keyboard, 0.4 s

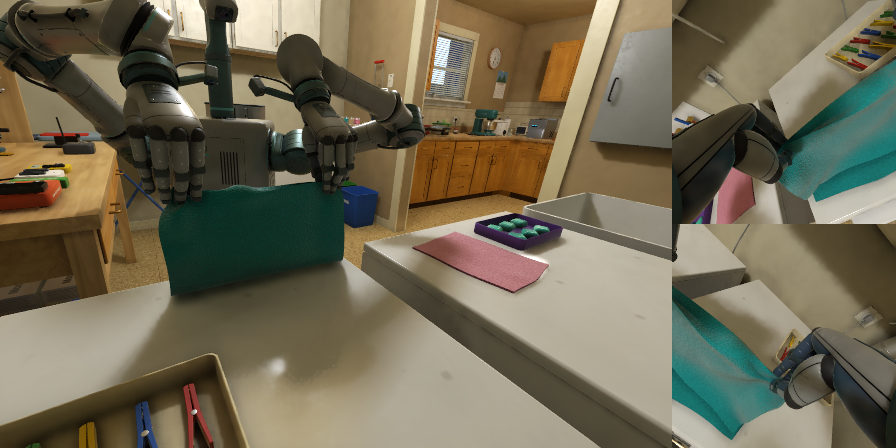R -185 110 382, 0 100 0, 61 0 -79, 0, tips 17 36 123, 22 53 121, 4 48 123, -12 48 120, -28 50 106. L -17 118 510, 1 100 1, -58 -1 82, 3, tips 16 -46 118, 18 -65 123, 5 -62 125, -13 -57 120, -27 -57 107. Camera 284, 2 35 94, 100 -5 0

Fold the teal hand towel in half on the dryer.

R> a1 r1 q2 L> a4 r14 w3 q2 x3
